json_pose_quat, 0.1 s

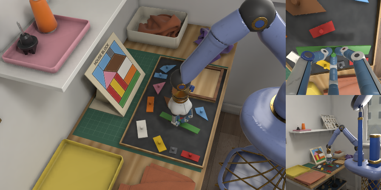R 434 199 81, 1 0 -100, -83 55 0, 7, tips 0 -12 147, 10 6 147, -10 6 147. Base. Camera 134 822 1092, 38 -51 -77, -85 -52 -8
{"arm": {"position": [0.434, 0.199, 0.081], "rotation": [0.002, -0.473, 0.881, -0.001], "gripper": 0.007, "thumb": [0.000, -0.012, 0.147], "index": [0.010, 0.006, 0.147], "middle": [-0.010, 0.006, 0.147]}, "base": [0.000, 0.000, 0.000]}

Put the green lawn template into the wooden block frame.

{"arm": {"position": [0.431, 0.180, 0.088], "rotation": [0.002, -0.436, 0.900, -0.001], "gripper": 0.000, "thumb": [0.000, -0.002, 0.142], "index": [-0.003, -0.001, 0.140], "middle": [0.003, -0.001, 0.140]}}
